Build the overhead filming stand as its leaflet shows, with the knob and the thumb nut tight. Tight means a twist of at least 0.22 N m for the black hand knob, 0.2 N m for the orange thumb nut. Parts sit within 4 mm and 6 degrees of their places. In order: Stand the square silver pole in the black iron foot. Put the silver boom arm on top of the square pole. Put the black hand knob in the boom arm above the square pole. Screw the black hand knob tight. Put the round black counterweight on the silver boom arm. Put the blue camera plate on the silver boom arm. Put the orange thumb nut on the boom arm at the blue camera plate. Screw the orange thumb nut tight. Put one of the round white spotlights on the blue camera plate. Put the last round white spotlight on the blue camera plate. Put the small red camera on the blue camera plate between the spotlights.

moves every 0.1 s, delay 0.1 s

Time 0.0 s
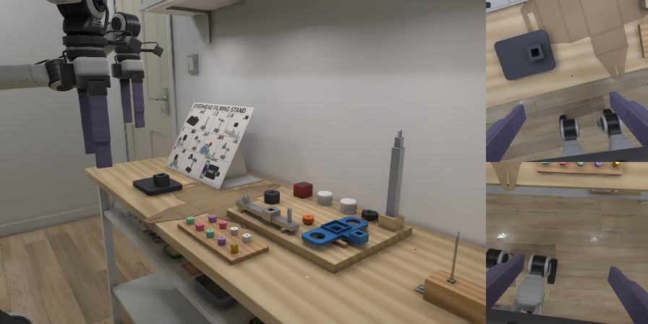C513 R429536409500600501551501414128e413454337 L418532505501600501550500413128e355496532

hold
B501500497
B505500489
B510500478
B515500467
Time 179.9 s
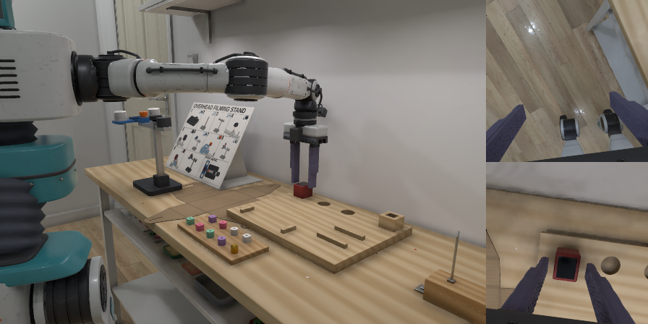C513 R539579498500600501560500420056e498501436 L310532541499600501596500527128e268496487

R500504501
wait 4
R500500500500500500460
R500500500500500500460
R500500500500500500460
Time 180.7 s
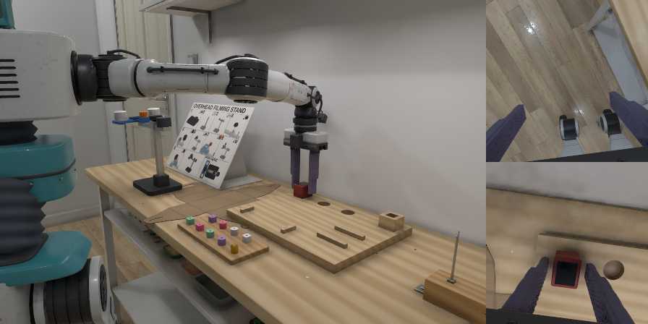C513 R539581498500600501560501420056e498501436 L310532541499600501596500527128e268496487

hold
R500500500500500500460
hold
R500493499
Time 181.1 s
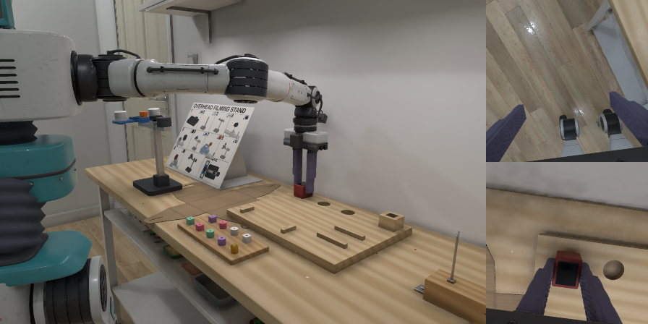C513 R539581498500600501560501420037e498501436 L310532541499600501596500527128e268496487

R500480499
R500474499
R500476500
R500484500
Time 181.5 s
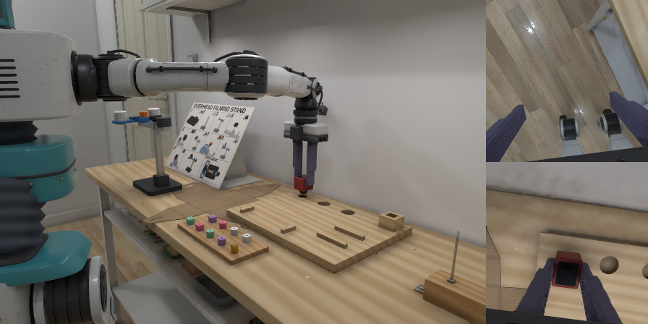C513 R539571498500600501560501420037e498498435 L310532541499600501596500527128e268496487

R500493500
hold
hold
R493482496
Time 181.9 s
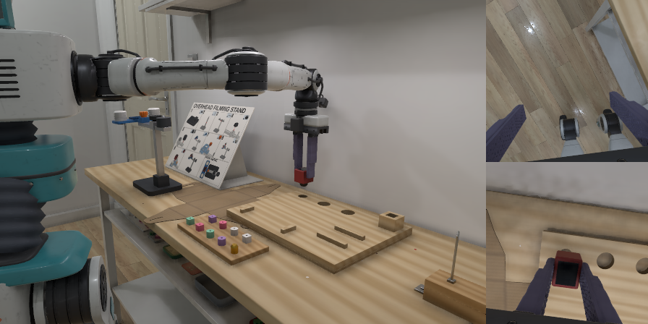C513 R539570498500600501560501420037e498498435 L310532541499600501596500527128e268496487

R483464493
R471456496
R461456502
R454459506
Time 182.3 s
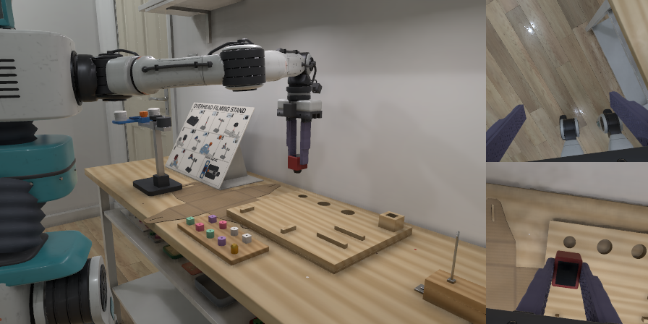C513 R530554497501600501559500420037e496493428 L310532541499600501596500527128e268496487

R450463510e497485496
R448468512e499483501
R447471514500500501500e499478504
R447473518e499474511
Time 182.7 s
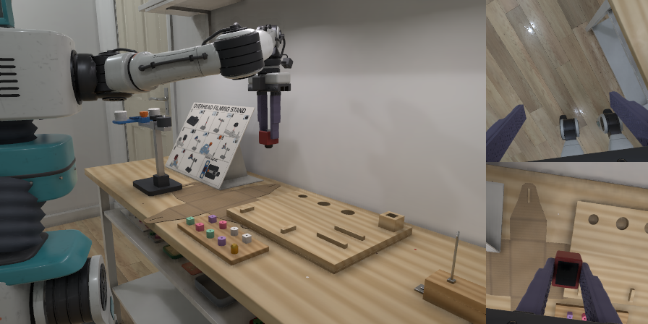C513 R508538501502600501560500420037e495485428 L310532541499600501596500527128e268495487

R447476522e500475518
R448479524e500473523
R448481525e501478528
R446482524501500501500e502483533
